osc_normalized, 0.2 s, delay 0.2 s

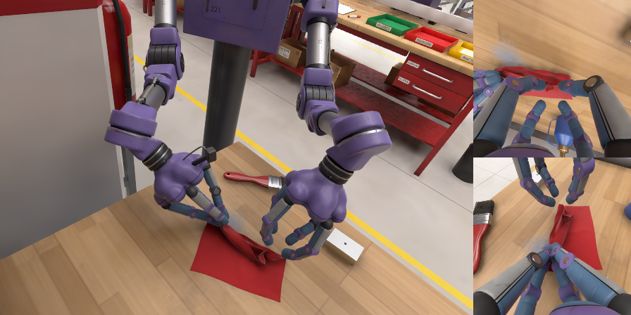R 724 122 952, 5 75 -66, 67 -51 -53, 0, tips 0 -9 183, 11 -2 184, 1 7 182, -11 -3 183. L 757 266 973, 25 -28 -93, -47 80 -37, 42, tips 0 31 179, 31 2 179, 1 -31 179, -32 -1 179. Camera 1151 152 1506, -76 -3 -65, -18 97 16

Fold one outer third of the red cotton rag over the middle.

[0.000, 0.000, 0.000, 0.000, 0.000, 0.000, 1.00, 0.000, 0.000, 0.000, 0.000, 0.000, 0.000, 0.000, 0.000, 0.000, 0.000, 0.000, 0.000, 0.094, -0.053, -0.001, 0.098, -0.055, 0.028, 0.61, 0.000, -0.007, 0.000, 0.000, 0.000, 0.000, 0.000, 0.010, 0.000, 0.004, 0.006, 0.004]
